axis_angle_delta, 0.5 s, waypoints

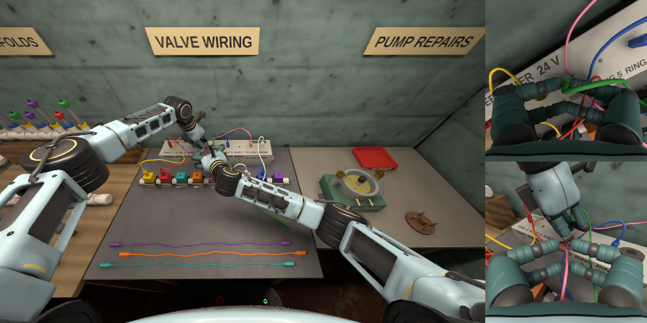R 579 141 136, 84 45 -31, 47 -88 0, 13, tips 19 -15 108, 19 14 108, -19 14 108, -19 -13 108. L 662 186 96, 25 -11 -96, -49 -87 -3, 5, tips 19 10 107, 19 -11 109, -19 -4 106, -19 4 106. Base. Head 0 49. Camera 133 1 590, 66 0 -75, 0 -100 0

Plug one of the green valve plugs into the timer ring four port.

right position: 0.1 0.1 -0.2; rotation: 0.49 -0.81 -0.31 0.1; gripper: 0.6; thumb: 0.0 0.4 0.1; index: 0.0 -0.3 0.1; middle: 0.0 -0.3 0.1; ring: 0.0 0.2 0.2
left position: 0.0 0.0 0.0; gripper: 0.0; thumb: 0.0 -1.5 -1.4; index: 0.0 2.4 -2.8; middle: 0.0 1.9 -2.3; ring: 0.0 -2.0 -2.3
base: 0.0 0.0 0.0
